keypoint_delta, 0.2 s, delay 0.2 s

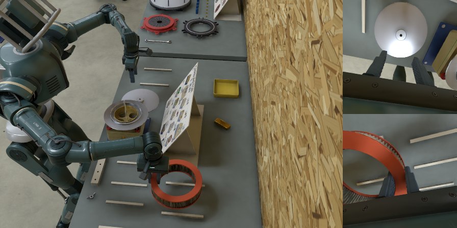R -77 1080 788, -1 100 0, -99 -1 11, 21. L -197 1038 1379, 0 100 0, -10 0 -99, 55. Base. Camera 2019, -1 68 73, 100 1 0

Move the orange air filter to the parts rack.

R529537497497499499507500498 L500500500500500500500500500 B500500500
